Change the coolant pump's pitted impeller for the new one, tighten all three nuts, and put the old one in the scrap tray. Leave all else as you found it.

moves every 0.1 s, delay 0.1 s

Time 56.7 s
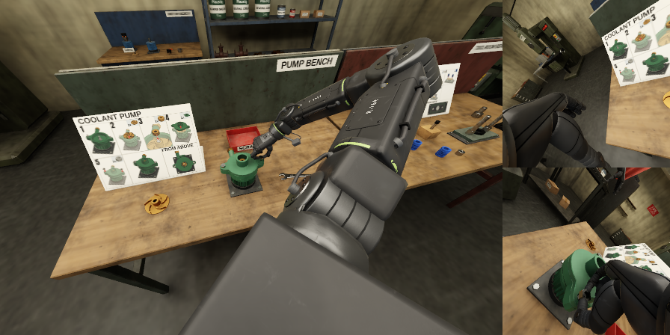C547 R509617369490599507408493461006t515525591i515550591m506538553r491535548l482534543e571528332 L381572280500600500582500442081t513510603i518411604m503410605r489410602l476412586e390535191 E444548

R500499497505437505500
R500500497503454504500
R500500498501474502500t501507497i501494497r500501500l500501500
R500499498t500503499i500498499
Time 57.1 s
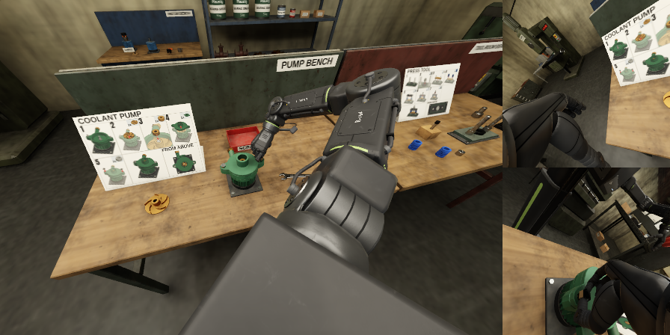C548 R510617368481598502454493412006t515525590i515550591m506538553r491535548l482534543e568542338 L381572280500600500582500442081t513510603i518411604m503410605r489410602l476412586e390535191 E444548

R500499499500498500500t500499500i500501500r500499500l500499500
R500499498500502500500t500498500i500501500r500499500l500499500
R500499498500505500500t500498500i500501500
R500499499499521498500t500497500i500502500
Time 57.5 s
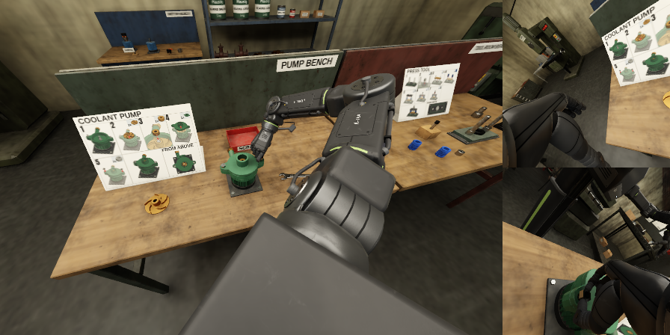C547 R509617368481598502455493411009t515523591i515552592m506538553r491534548l482534543e567543339 L381572280500600500582500442081t513510603i518411604m503410605r489410602l476412586e390535191 E444548

R500499500498541496500t499495500i499506500m500500501r500500501l501500501
R500499500496557496500i499506500m500499504r500500503l500500502
R502498500495565496500t499499500m500498506r500499503l500500503
R503499501493567497500t500501500m500499506r500500505l500499505
